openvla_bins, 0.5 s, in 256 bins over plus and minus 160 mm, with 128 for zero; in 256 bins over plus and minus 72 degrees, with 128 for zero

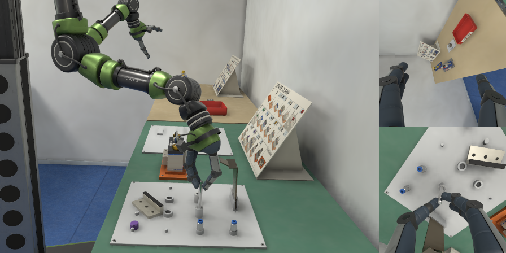R 30 141 880, -3 96 28, -76 -21 62, 9, tips 0 -13 146, 12 6 146, -12 19 146. L -185 -424 1754, 53 31 79, -35 93 -13, 126, tips 0 75 145, 12 -74 147, -12 -74 147. Base. Camera 1282, 4 -96 -28

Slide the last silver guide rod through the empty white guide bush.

129 97 120 128 128 128 0 128 128 128 128 128 128 128 128 128 128 128 128 128 128 128 255 128 128 128 128 128 128 128 128 128 128 128 128
